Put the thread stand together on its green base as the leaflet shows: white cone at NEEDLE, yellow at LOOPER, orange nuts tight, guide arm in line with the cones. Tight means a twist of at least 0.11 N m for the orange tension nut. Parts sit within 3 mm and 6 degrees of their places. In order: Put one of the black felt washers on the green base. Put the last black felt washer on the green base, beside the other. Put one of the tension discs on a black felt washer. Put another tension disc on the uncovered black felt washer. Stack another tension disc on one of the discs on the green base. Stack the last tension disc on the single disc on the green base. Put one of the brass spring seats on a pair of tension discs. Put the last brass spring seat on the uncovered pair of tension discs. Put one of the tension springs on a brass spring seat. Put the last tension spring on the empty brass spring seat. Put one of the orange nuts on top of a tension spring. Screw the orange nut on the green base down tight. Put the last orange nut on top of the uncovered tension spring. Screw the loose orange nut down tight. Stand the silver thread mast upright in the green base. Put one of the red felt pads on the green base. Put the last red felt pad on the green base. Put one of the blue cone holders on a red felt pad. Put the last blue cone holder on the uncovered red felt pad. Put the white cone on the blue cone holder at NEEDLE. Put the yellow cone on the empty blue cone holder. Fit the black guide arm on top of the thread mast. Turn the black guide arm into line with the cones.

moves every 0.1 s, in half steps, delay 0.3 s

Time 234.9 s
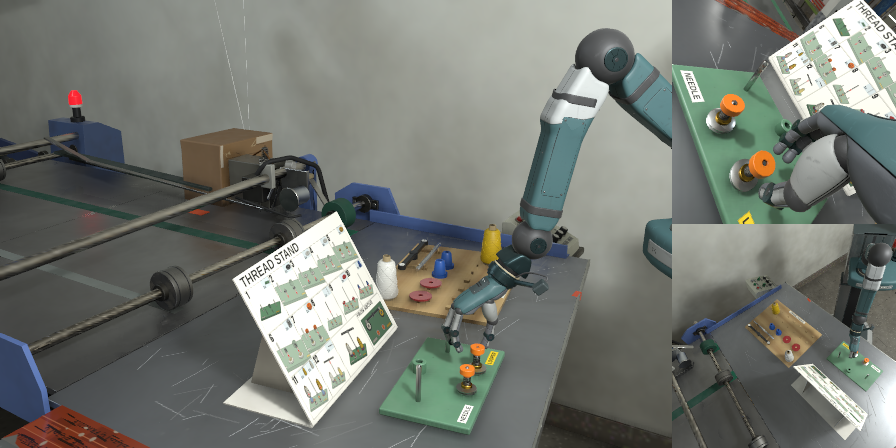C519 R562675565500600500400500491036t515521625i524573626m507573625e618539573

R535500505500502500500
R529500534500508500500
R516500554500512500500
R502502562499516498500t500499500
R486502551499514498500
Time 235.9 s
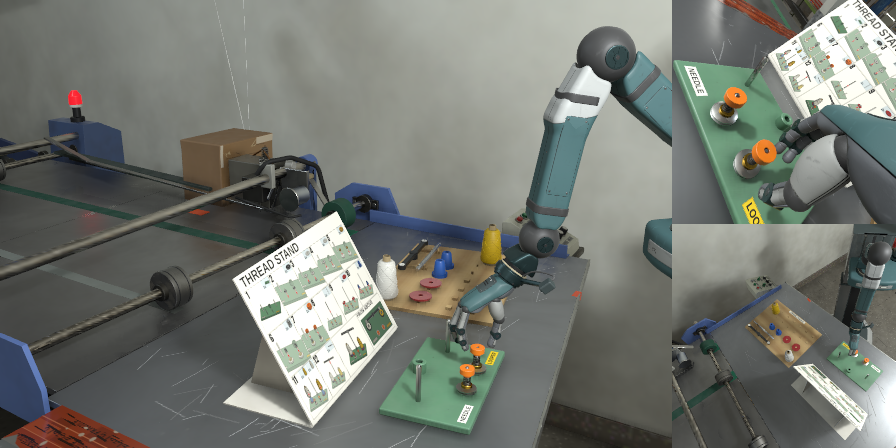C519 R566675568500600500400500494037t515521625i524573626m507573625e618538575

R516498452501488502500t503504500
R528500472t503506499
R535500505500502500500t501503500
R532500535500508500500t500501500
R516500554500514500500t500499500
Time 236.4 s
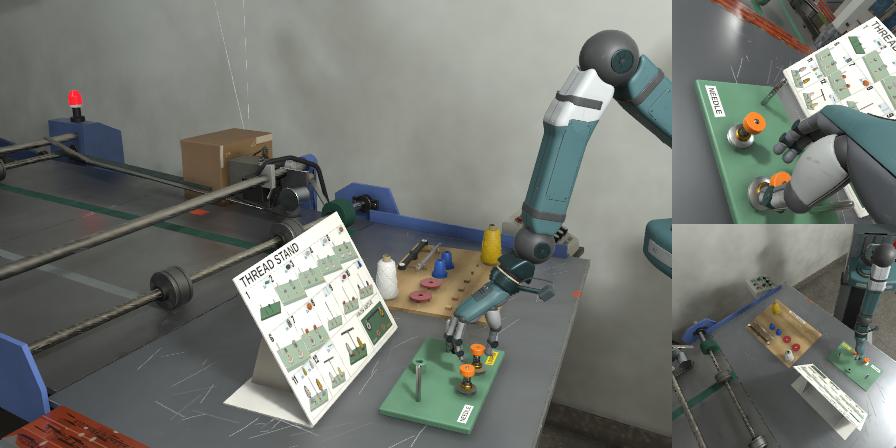C519 R564675557500600501401500484039t515519625i524573626m507573625e618539569

R501502560499516498500
R486502551499512498500
R473500532
R466500496500498500500
R469500467500492500500
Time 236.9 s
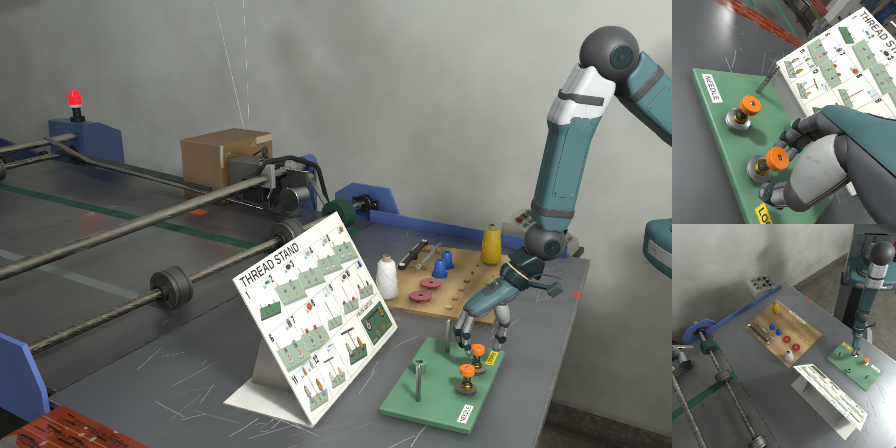C519 R568675564500600500400500491040t515521624i525578626m507574626e619537573

R484500446500488500500
R503498439500486500500
R516498452501488502500t503504500
R525500469500492500500t503506500
R521500486t501502500
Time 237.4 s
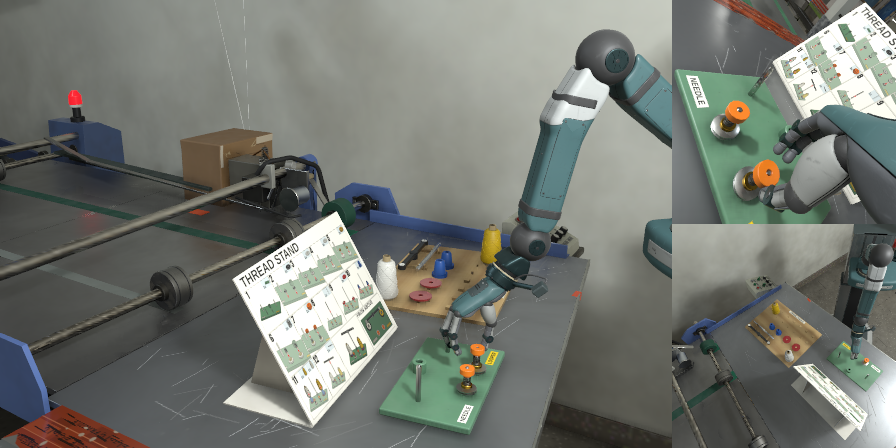C519 R562675562500600500401501489040t512517624i524573626m507573625e618539572

R511500495
hold
Rt499499500
R501500504
R511498520500504500500
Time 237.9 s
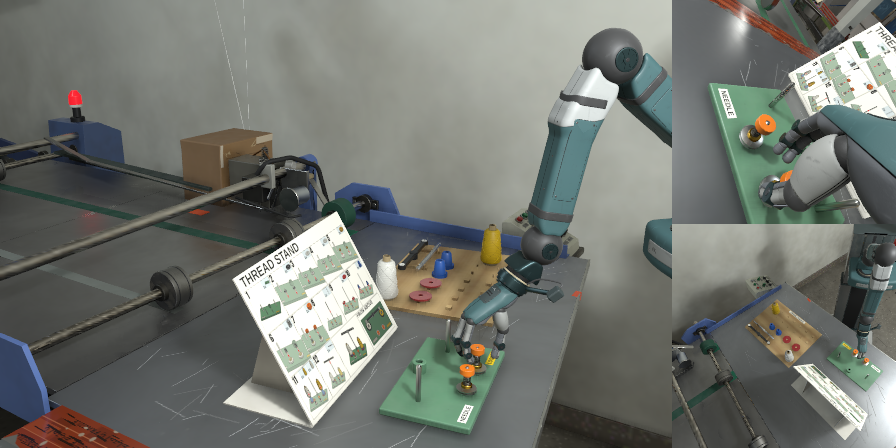C519 R566675555500600500402500483036t516521625i524573626m507573625e619538568

R521498540500508500500
R515500556500514500500
R502502562500516500500
R486502551500512500500
R473502532500506500500
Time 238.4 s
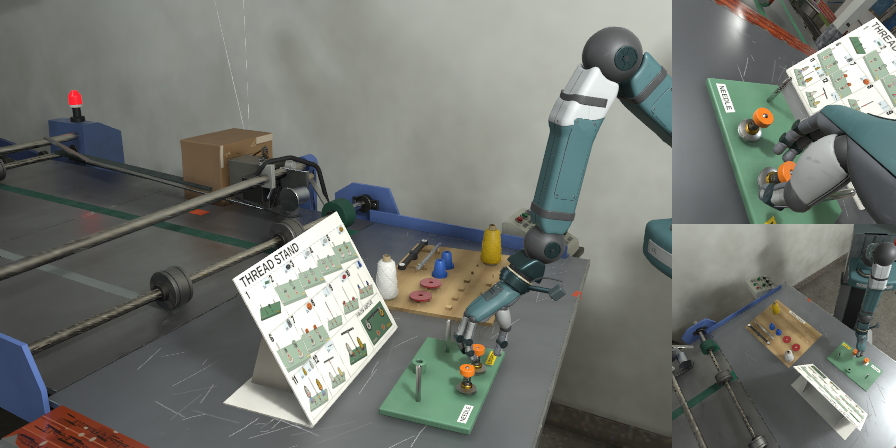C519 R568675558500600500401500485038t515521625i524573626m507575626e619537570

R468500496500500500500
R469500467500492500500
R484500446500486500500
R501500442500486500500
R516498452500488500500t504504500
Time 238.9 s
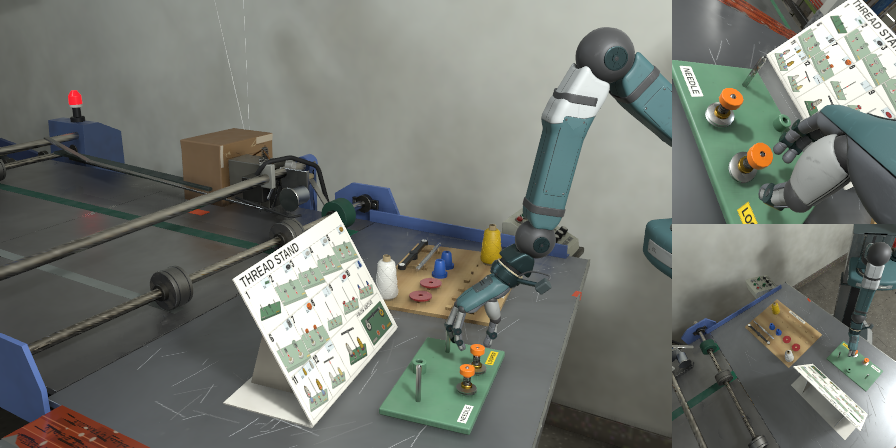C519 R564675567500600500400500493037t515521625i524573626m507573625e618538574

R528500472
R535500505500500500500
R532500535498508501500
R516500554500514500500
R502502562500516500500
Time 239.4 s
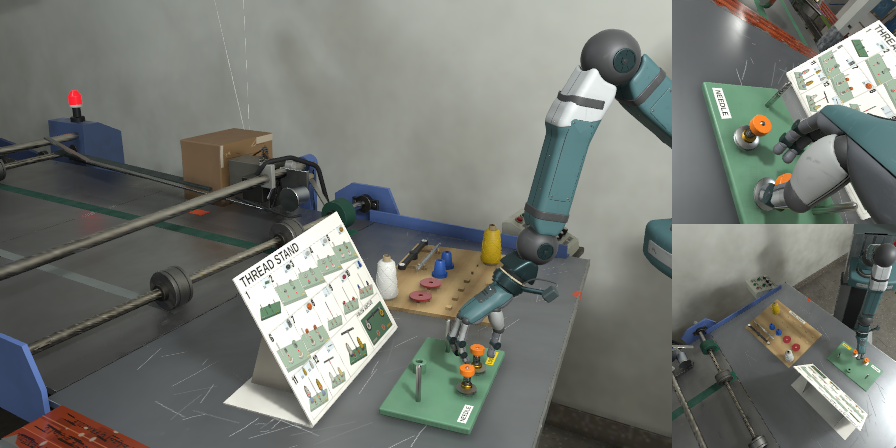C519 R565675555500600501401500483037t515520625i524573626m507573625e619538568

R486502551500512500500
R475500529
R466500496500498500500
R469500467500492500500
R484500446500488500500
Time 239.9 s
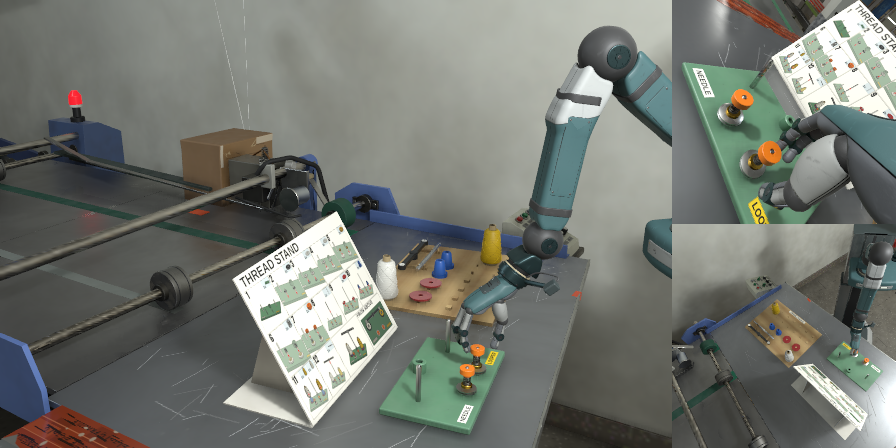C519 R567675567500600500400500493038t515521625i524575626m507573625e619538574

R501500442500486500500
R516498452500488500500
R528500472
R535500505500500500500
R532500535500508500500
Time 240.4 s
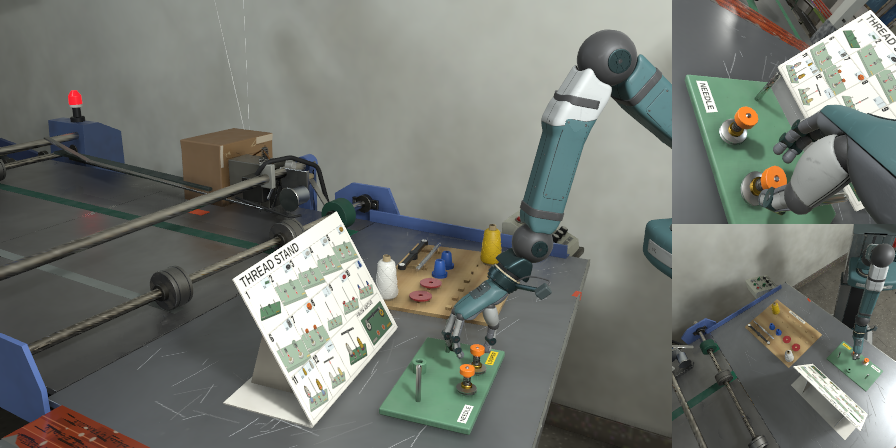C519 R563675559500600500401500486041t513517625i524573626m507573625e618539570

R516500554500514500500
R501502560499516498500
R486502551499512498500
R473500532500508500500
R466500496500498500500i499496500
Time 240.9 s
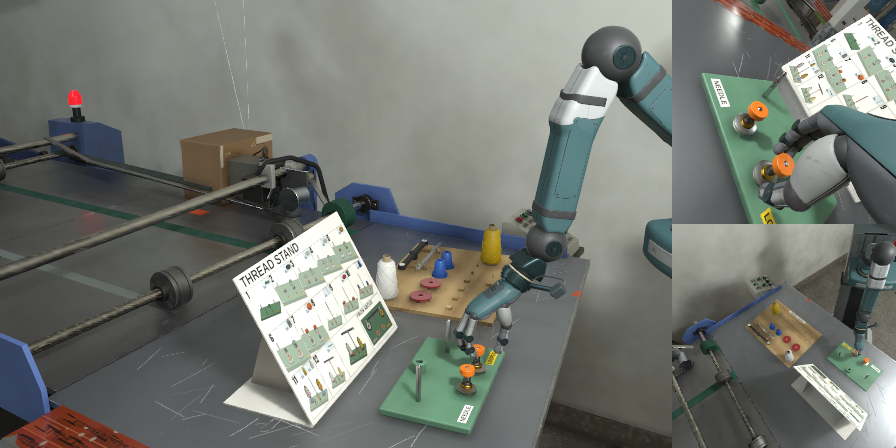C519 R569675561499600500401499488040t515521625i524574626m507578626e619537571

R469500467500492500500i500499500
R484500446500486500500
R503500439500486500500i500501500
R518498452500488500500
R528500472
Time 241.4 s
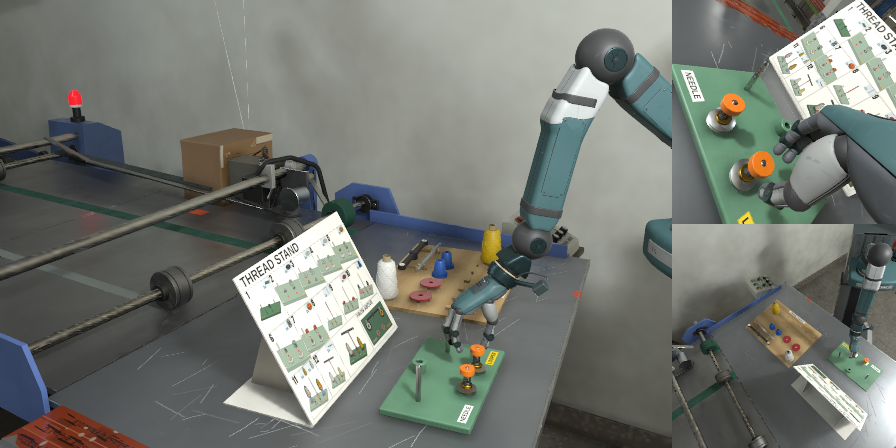C519 R562675565500600500400500491036t515521625i524572626m507573625e618539573

R533500506500500500500
R530500536500508500500
R516500554500514500500
R501502560500516500500
R486502551500512500500
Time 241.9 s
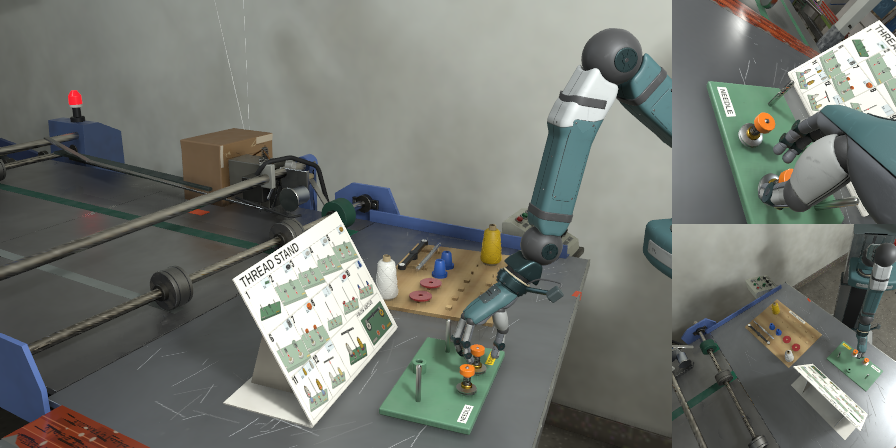C519 R567675556500600501401500483037t515521625i524573626m507573625e619538569

R475500531500508500500i499494499
R468500496500500500500
R469500467500492500500i500499500
R484500446502486499500t500499500
R501500440500484500500i500501500
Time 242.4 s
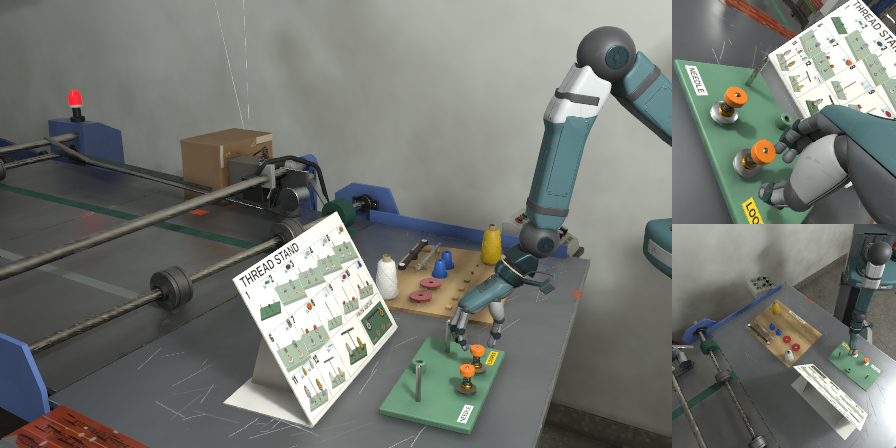C519 R566675568500600500400500494037t515521625i524573626m507573625e618538575

R516498452500488500500t503503500
R525500469500492500500
R523500486
hold
hold
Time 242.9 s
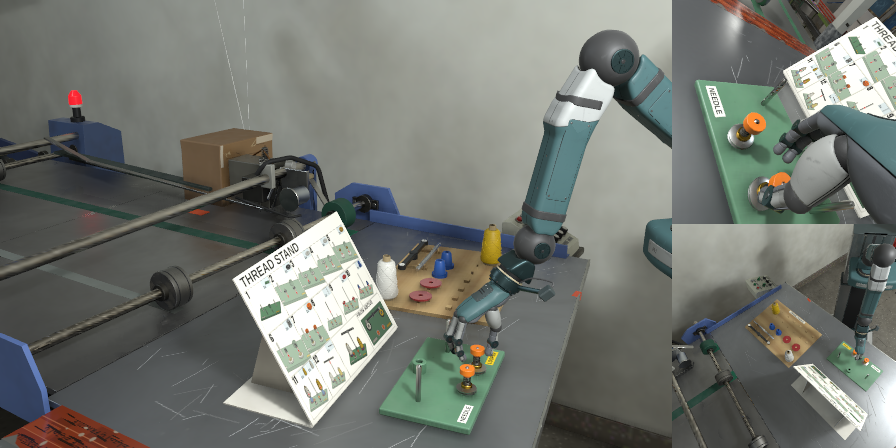C519 R564675557500600501401500484039t515519625i524573625m507573625e618539569

hold
hold
R511500520500506500500
R521500542500510500500
R515500558500514500500
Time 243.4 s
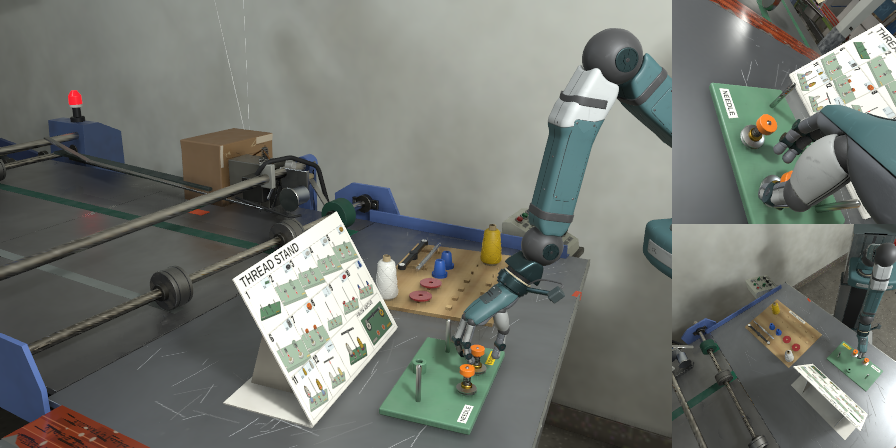C519 R566675555500600500402500482037t515521625i524573625m507573625e619538568

R502500562500516500500
R486502551500512500500
R473500532500508500500i499494500
R466500496500500500500
R471500466500492500500i500499500
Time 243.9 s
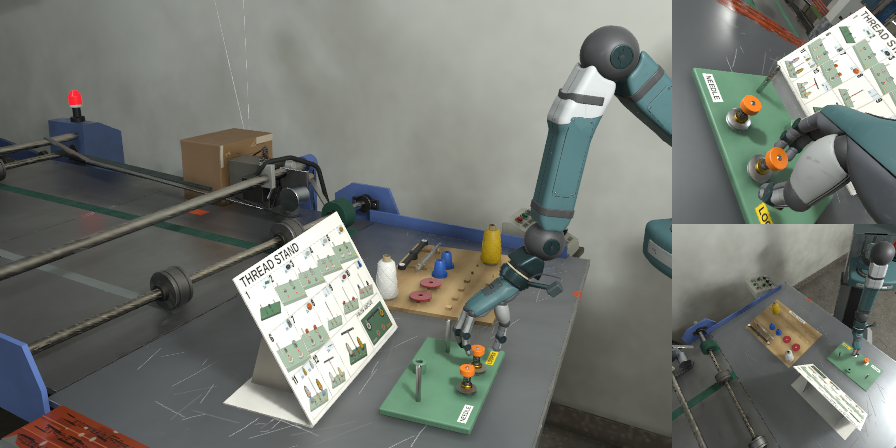C519 R568675564500600500400500491040t515521625i525578626m507574626e619537573

R484500446502486499500
R501500442500484500500
R516498452500488500500
R528500472t503505499
R535500505498502501500t501502500
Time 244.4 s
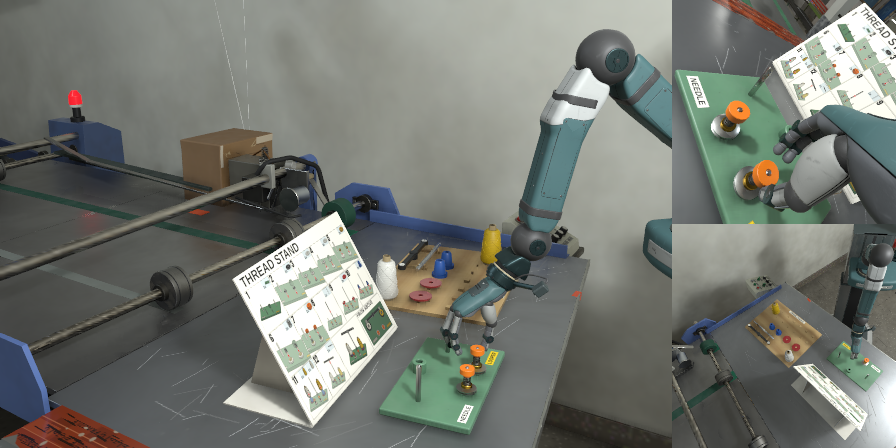C519 R562675562500600500401500489040t512518625i524572626m507573625e618539572

R532500535500508500500
R516500554500512500500
R501502560500514500500m499497499
R486502551500512500500m499494499
R475500531500508500500i499494499
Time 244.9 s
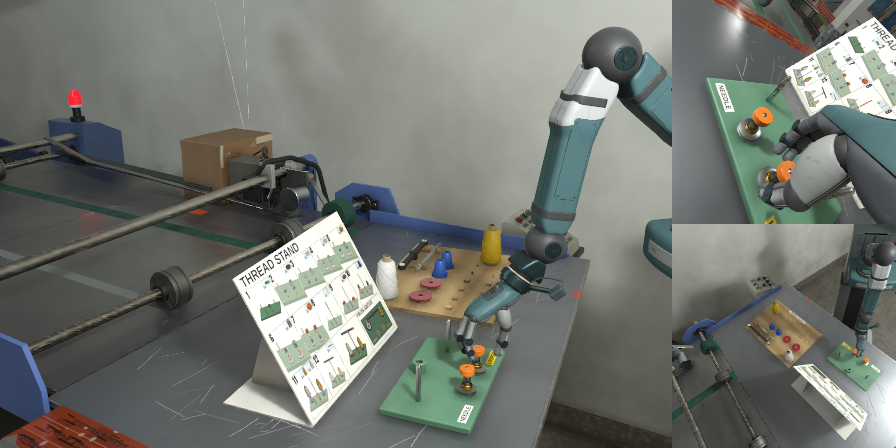C519 R568675559500600500401500486038t516521625i524572625m507576626e619537570

R466500496500500500500m500499500
R469500467500492500500i500499500m500501500
R484500446502486499500
R501500442500486500500i500501500
R516500452500488500500t503503499
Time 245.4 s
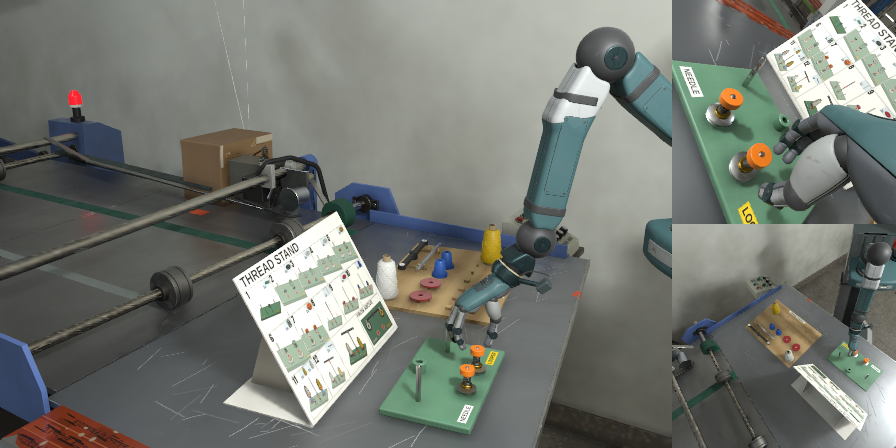C519 R564675567500600500400500493036t516521625i524572625m506572625e618538574

R528500472t502505499
R535500505500500500500t501502499
R532498535498508501500
R516500554500514500500t500499500
R501502560499516498500
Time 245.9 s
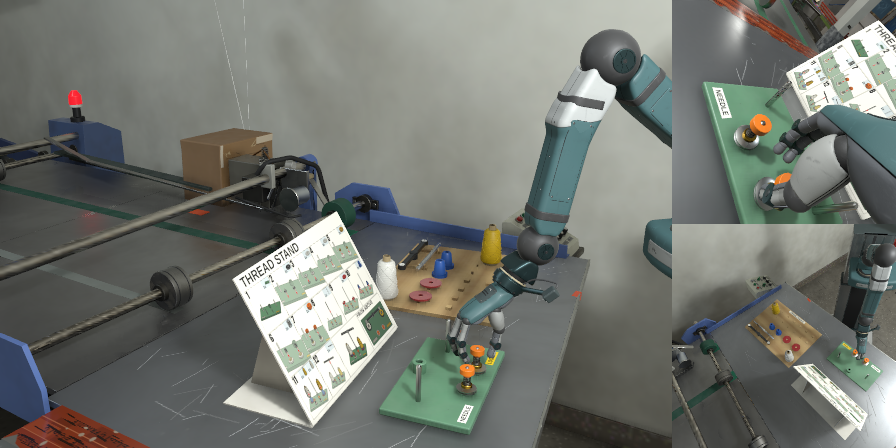C519 R565675556500600501401500483037t515521624i524573625m506573625e619538568

R486502551499512498500m500494499
R473500532500508500500i498494500
R466500496500498500500i499496500m500499500
R469500467500492500500i500499500
R484500446500486500500
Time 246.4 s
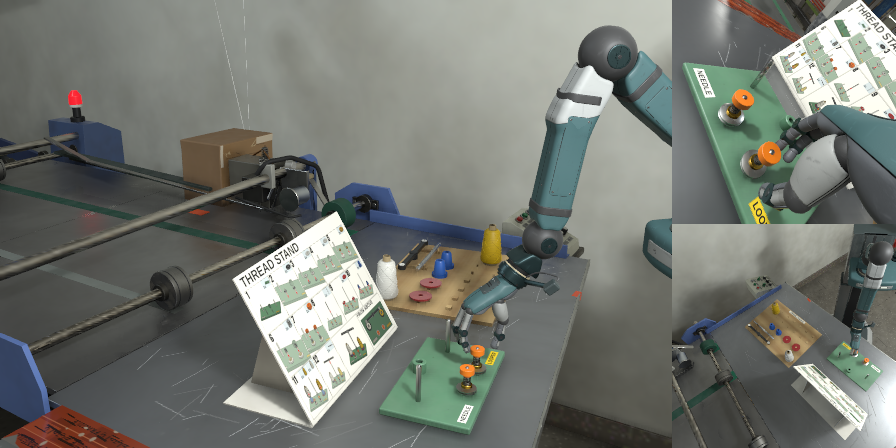C519 R568675566500600500400500493039t516521624i524576625m506573625e619537574

R503500441500486500500
R518498452500488500500t503503500
R528500472t503505500
R533500506500500500500t501502500
R530500536498508501500
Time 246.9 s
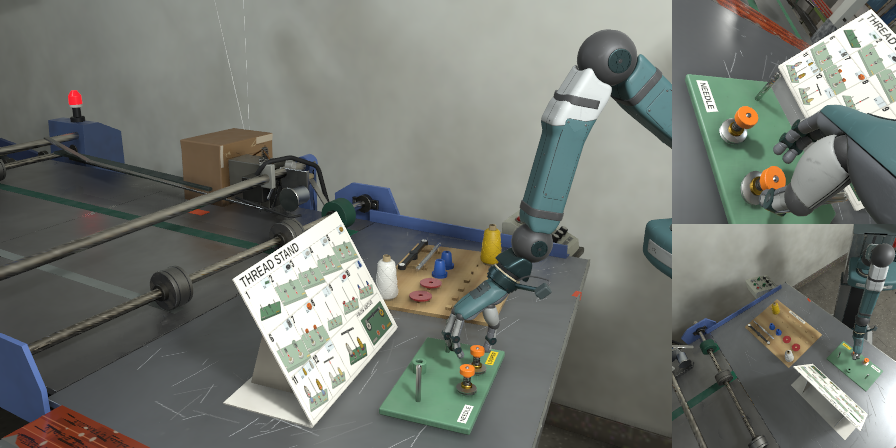C519 R563675559500600500401500486041t513517624i524572625m506572625e618539570

R516500554500514500500
R503502559500516500500
R486502551500512500500
R474500534i498493499
R467500498500498500500
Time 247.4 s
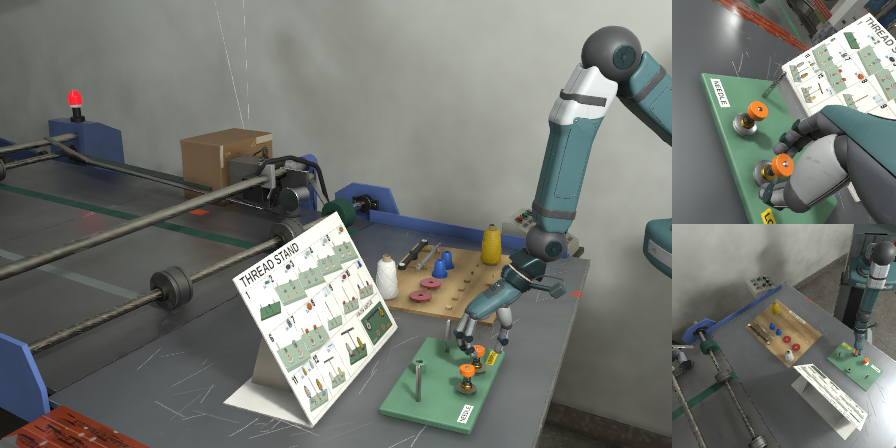C519 R569675561500600500401500488040t515521624i524574625m507578627e619537571

R471500466500492500500i500499500
R484500446500488500500
R501498442500486500500
R516498452500488500500
R527500468500492500500t503505500
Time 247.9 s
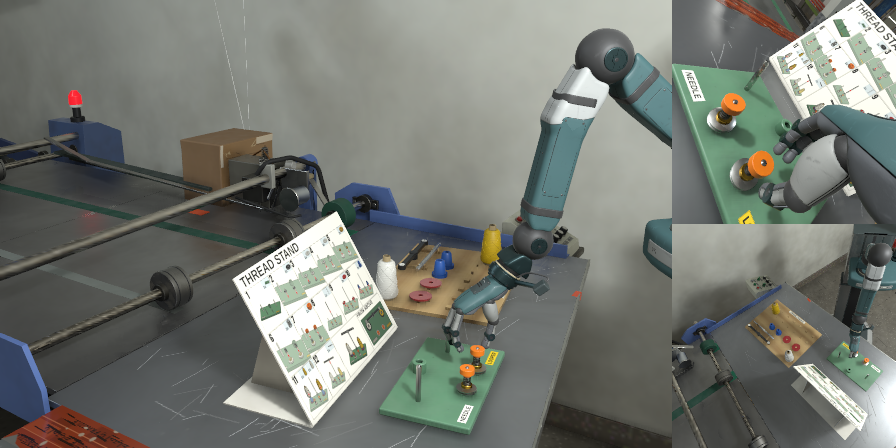C519 R563675564500600500400500491036t515521624i524572625m506573626e618539573

R523502486t501502500
hold
Rt499499500
R499500498
R500500500
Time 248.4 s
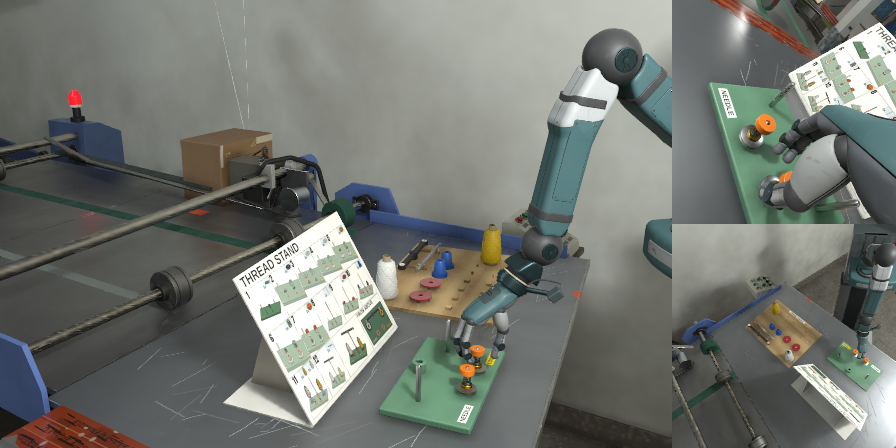C519 R566675555500600500402500482036t516521624i524572625m506573626e619538568

R499500513504496501500
R496504526511490501500
R497506530520478505500
R499506527529464509500
R502504514537452513500
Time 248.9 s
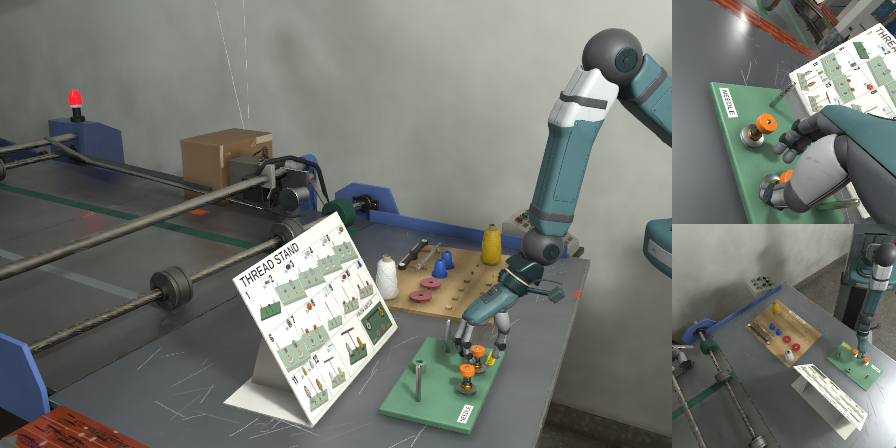C519 R567675556500600501402500481037t515521624i524572625m506573626e619538568

R505502503538450517500
R503502497524466512500
hold
R500500500
hold
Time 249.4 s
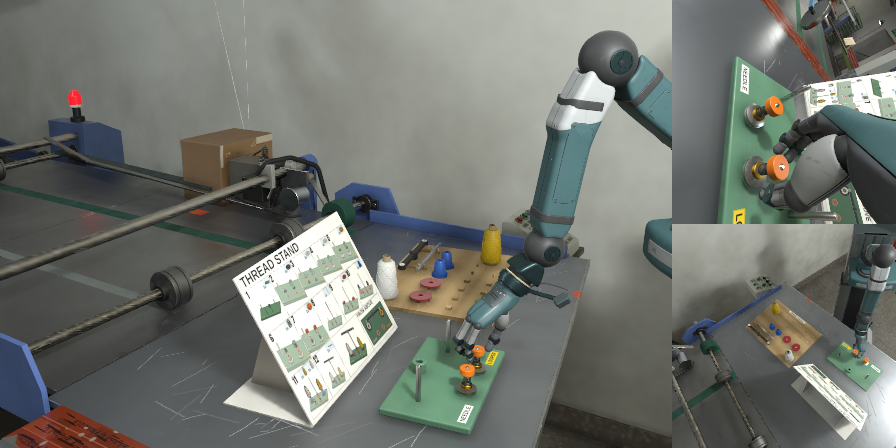C519 R566676561486596525413500451037t515521624i524572625m506573626e618539569

Rt500505500i500495500m500495500
hold
Rt500505500i500495500m500495500
Rt500504500i500495500m500494500
Rt500504500i499500500m500495500
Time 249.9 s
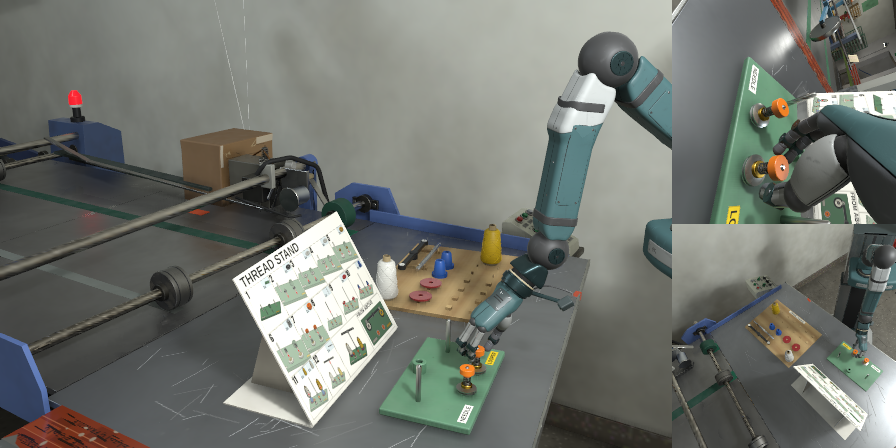C519 R566676561482594528416500446033t515523624i524570625m506570626e617540569

Rt500504500i500501500m500494500
Rt500504500i500501500m500500499
Rt500504500
Rt501509498i499494499m500493497
Rt502518494i498489497m500487495
R500500500498502499500t502519493i498489497m499486495
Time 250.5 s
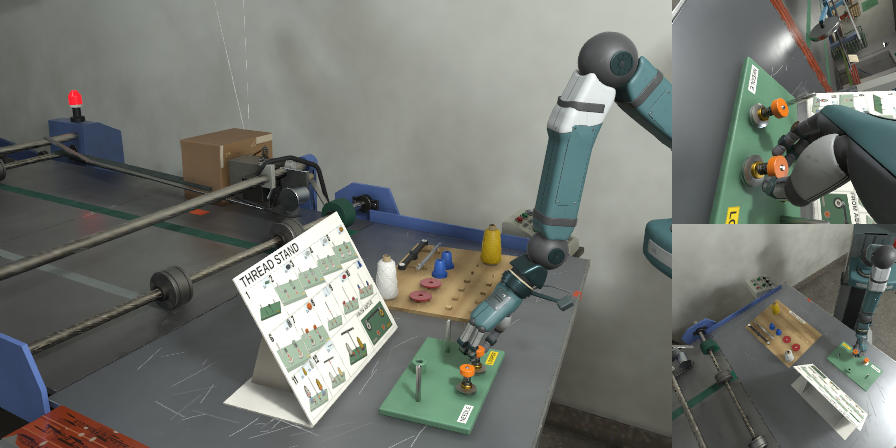C519 R566676561482594528416500446023t515529625i524568626m506566626e617540569

R499498502488516495500i499490497
R497498503479532489500t502521492i499489497m499487495
R497498505472540487500t502519493i499490497m500488496
R497496505470542489500t503521492i498489497m500488495
R498498507471542491500t505524491i498488497m500487495
R500498506471542493500t506525490i498488496m500486494
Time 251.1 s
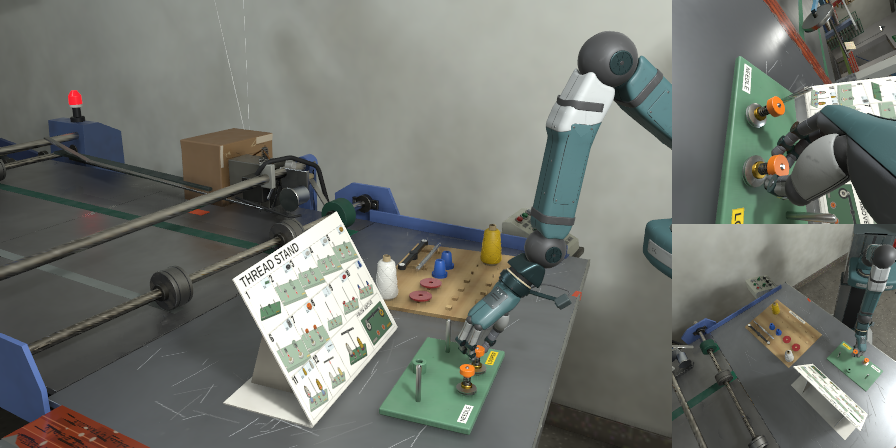C519 R566677561489597522410500456018t514531624i524566625m506563625e617539569

R500498506470542497500
R500498508471542499500
R502500508471542499500
R502500506469542502500
R503500505469542506500t508526490
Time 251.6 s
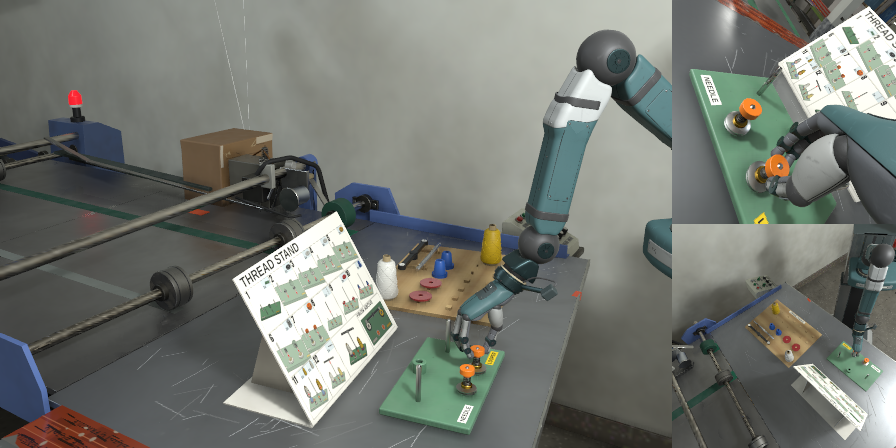C519 R566676562500600497400500492017t512531624i524564625m507563625e617539572

R504500507471538508500
R503500505481524505500
hold
Rt510526489
R500500500
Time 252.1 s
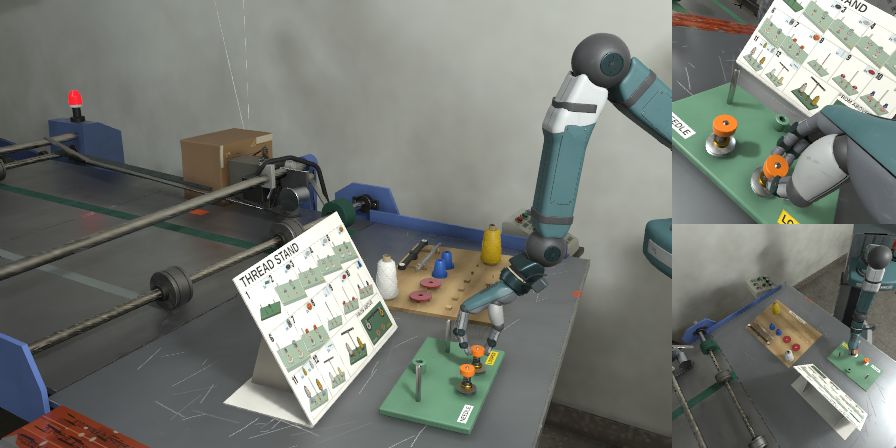C519 R566676562491596472404500528017t511531624i524564625m507563625e616541573

Rt508520493i498492497m498490496
Rt503507498i499497499m499496499
Rt500499500i500501500m500501500
Rt500497500i500503500m501503500
Rt500495500i500505500m501505500
Rt503492501i500508500m500508500
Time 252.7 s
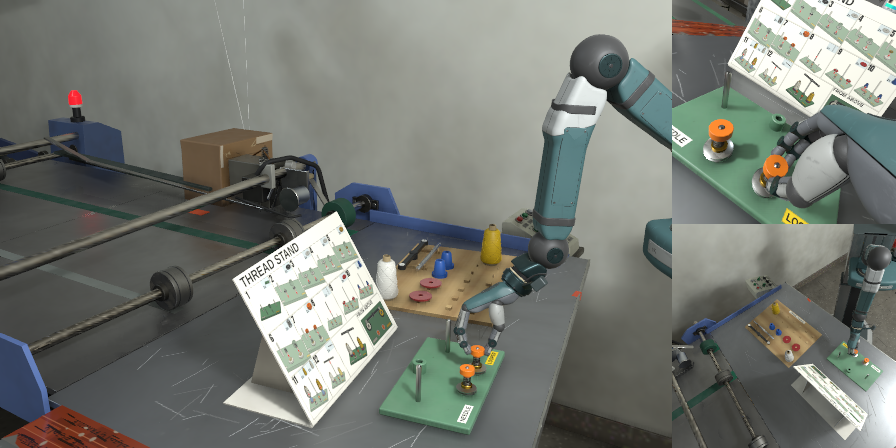C519 R566676562489595469405500532019t511531623i524565625m506563625e615541573

Rt504493501i500505500m500506500
Rt503496501i500501500m499503500
R500500500502496499500
R499500496519476495500t501500500
R497498495537454492500
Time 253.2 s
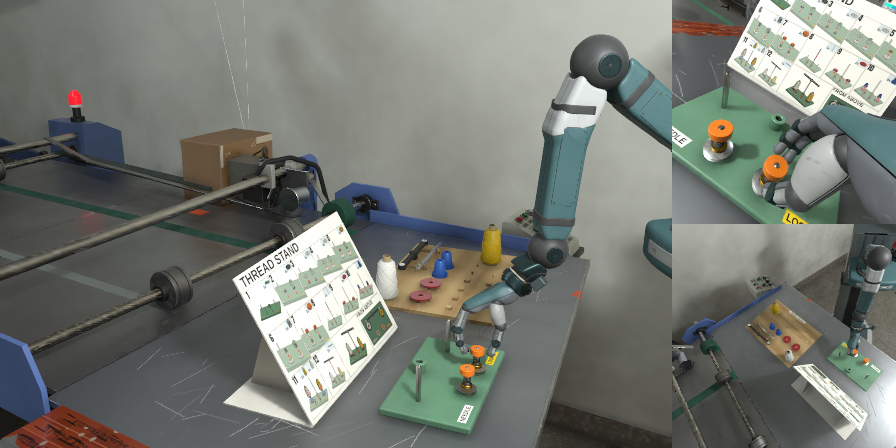C519 R566676562489595469405500532035t514522624i524573625m507572625e615541574

R496496493544442495500
R498498492545438497500
R500500492544436503500
R502500491543436507500
R506500490543438514500
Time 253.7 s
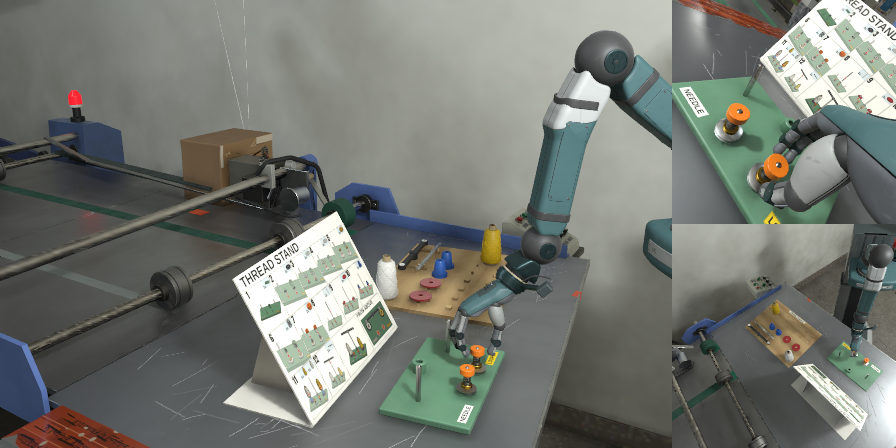C519 R566676562499600492400499500034t515522624i524571625m506572625e617539572

R506500492539442517500
R505502495526462512500
hold
hold
hold
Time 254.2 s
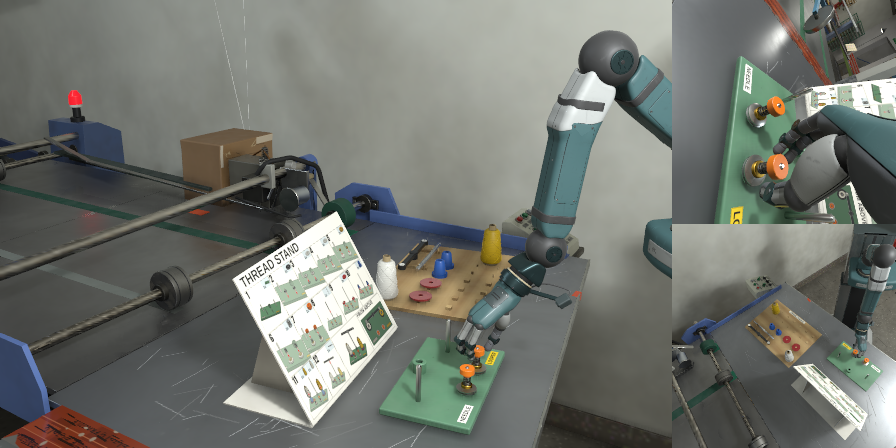C519 R566676561484595527415500448034t515522624i524571625m506572625e618539569

Rt500505500i500496500m500495500
hold
Rm500495500
Rt500504500i500496500m500495500
Rt500504500m500495500
Rt500504500i500501500m500500499
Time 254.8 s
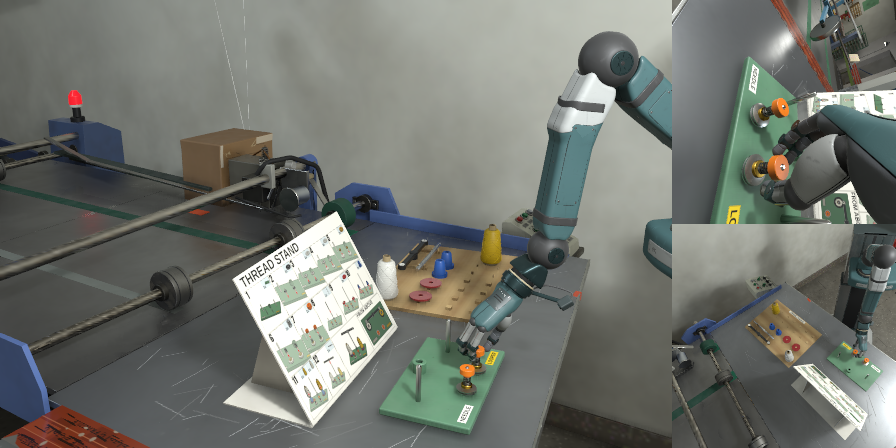C519 R566676561483594528416500446028t515525624i524568625m506568625e617539569

Rt500501500i499500500m500499499
Rt501510497i499495499m500494498
Rt502520493i498488497m499488496
Rt503527490i498485496m499485494
R499500502493508498500
R497498503483524492500t503526490i498486496m500485494
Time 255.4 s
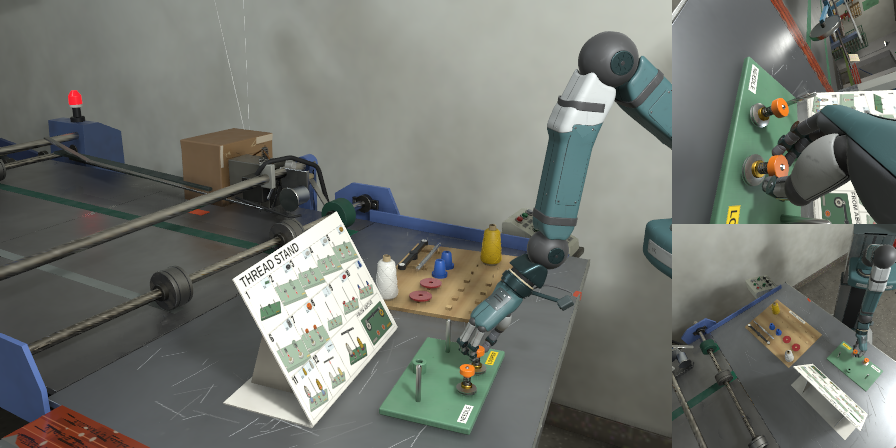C519 R566676561483595528416500446021t515530624i524566625m506566625e617539569

R497498505474536488500
R496498507472542487500
R498498507470544489500t506527489m499486494
R498498509471544493500
R499500511472544495500
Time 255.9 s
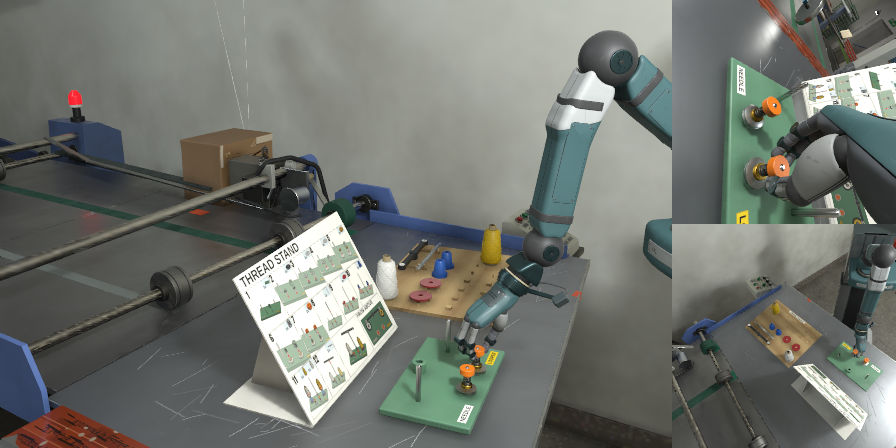C519 R566676561493598517407500462019t513530624i524564625m507564625e618539569

R499500511470544497500
R501500510471544499500
R501500512469542502500
R503500512470542504500
R503500512469542506500t509525490m499485494
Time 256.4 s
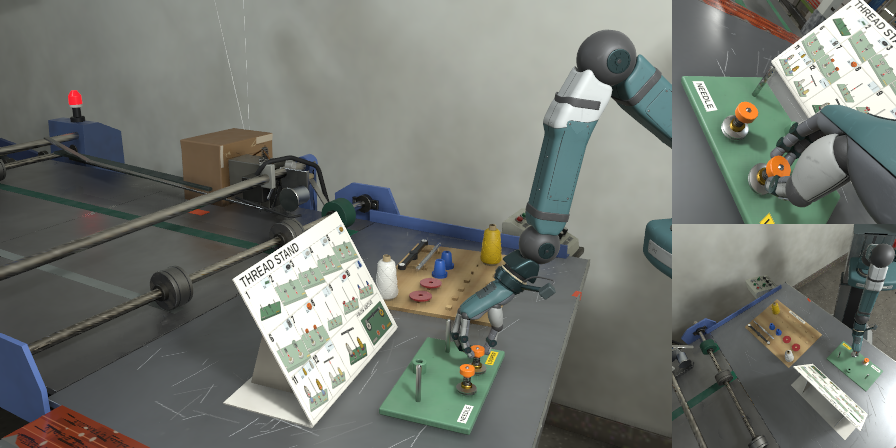C519 R566676561500600492400500500018t512531624i524563625m506565625e618539572

R503500510475534507500
R502500508487518505500
hold
R500500506
hold
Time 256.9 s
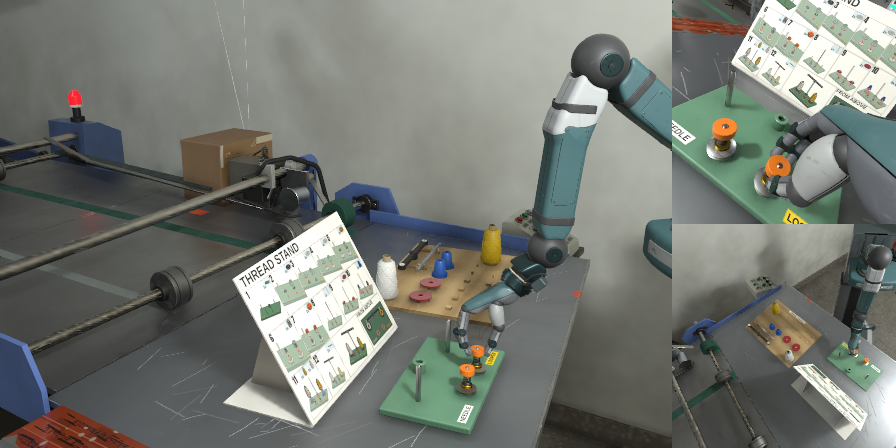C519 R566676561490595470405500531017t512532623i525564625m505564625e616541573

R501500502500500500500t510525490i497486495m501486495
hold
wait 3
Rt506518494i497490496m499490496
Rt502505499i499497499m500497499
Rt500499500i500501500m500501500
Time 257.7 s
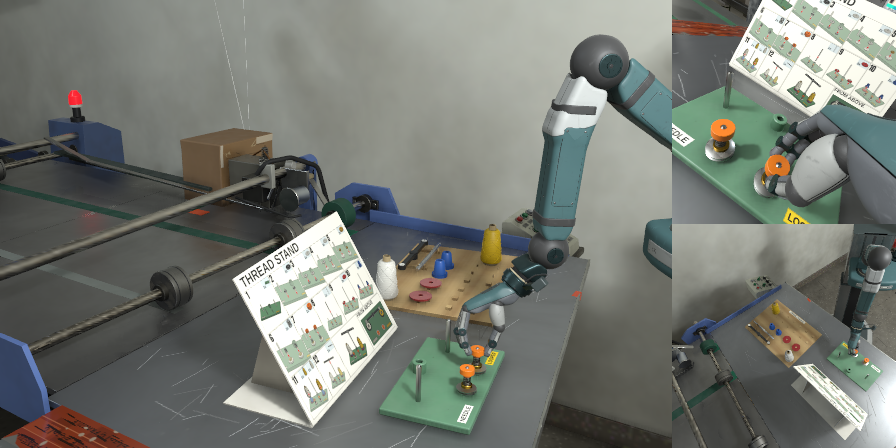C519 R566676562490595469405500532017t514532623i525564626m506564625e615541573

Rt500497500i500503500m501503500
R500500500t501495500i500505500m500505500
Rt502490500i499508499m500510500
hold
Rt501495500i499503500m500503500
R501494502
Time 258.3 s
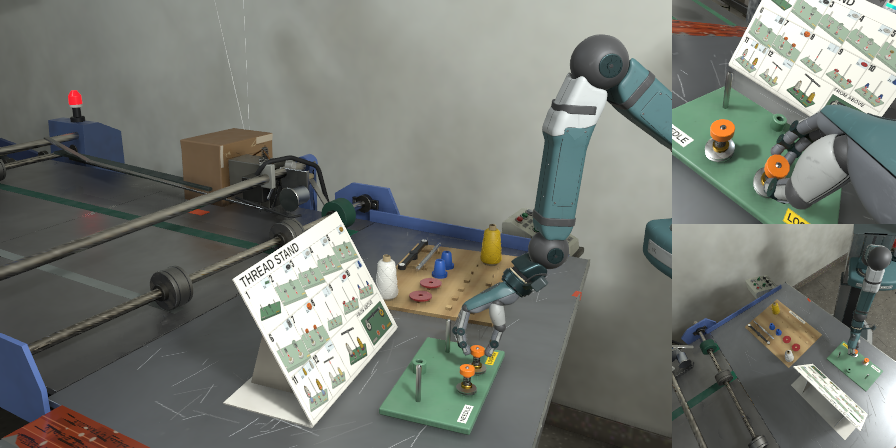C519 R566676562489595469405500532026t514527624i526569626m506568625e615541573

R501468510500502500500
R500444523502504499500i499499500
R501436551504506501500
R502446578508510500500
R500462595510512499500
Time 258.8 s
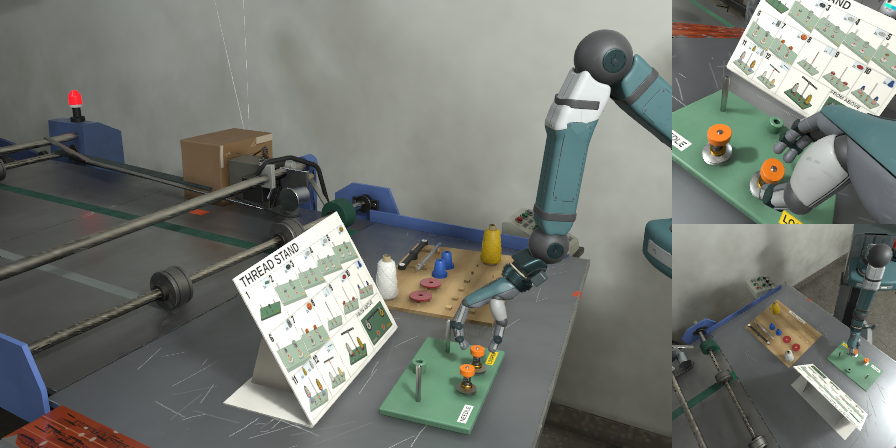C519 R566672563489595469406500533038t515521624i525573625m506573625e617539574

R501478605510514499500
R502492609512514499500
R500500612512514497500
R501504614512514497500
R501506614512514497500
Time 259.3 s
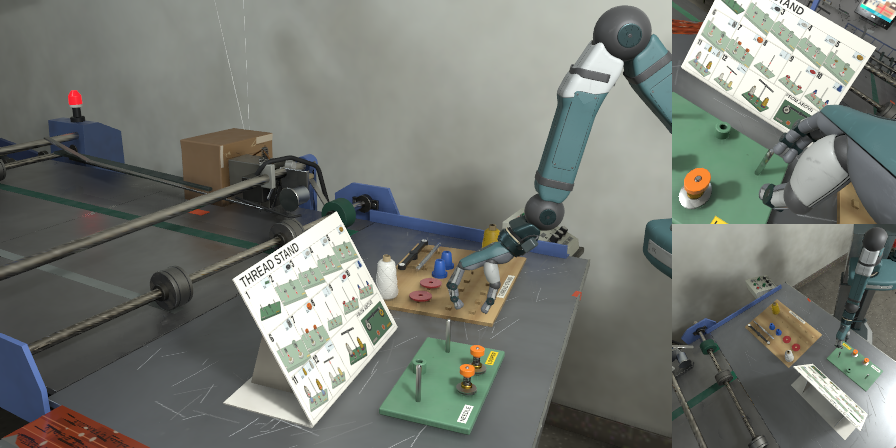C519 R566662584486596478409497542037t515521624i524573625m506573625e628529583

R503508613512512497500
R503508613512512497500
R503508615512510497500
R503508615511510495500
R503508613511510495500
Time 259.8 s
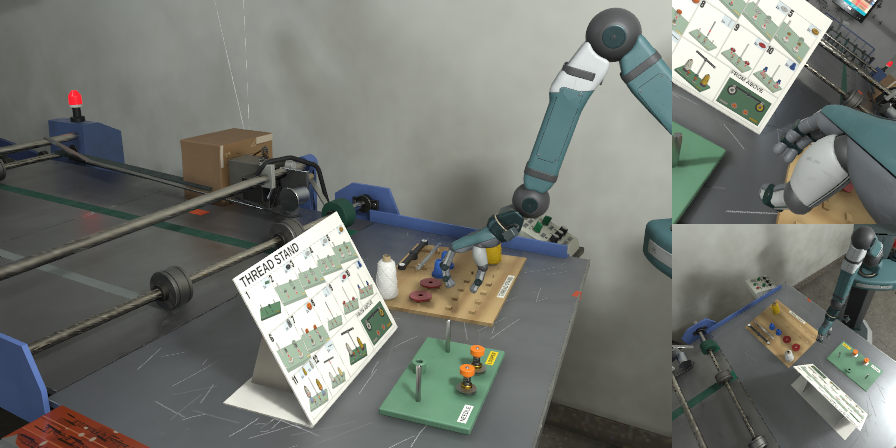C519 R566663613487598488415495552037t515521624i524573625m506573625e629531595

R503508613511508495500
R503508613511508495500
R503508613511506495500
R502508611511506495500
R502508611509506494500
